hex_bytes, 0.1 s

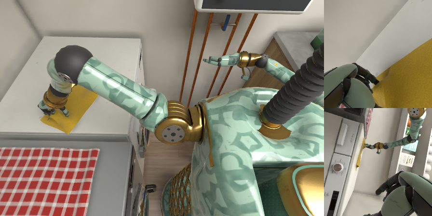R 215 490 581, -63 42 65, -77 -38 -51, 28, tips 13 11 104, 13 68 106, 5 37 62. L -387 559 343, -2 100 0, 100 2 -5, 34, tips 13 -7 104, 13 -71 106, 5 -37 62. Camera 1439, 2 83 56, 100 -2 0

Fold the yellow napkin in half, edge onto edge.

8007FF7FB800800800A4F8008008008008008008008008008018018217EA80D7FF92E800800800800800800800800800
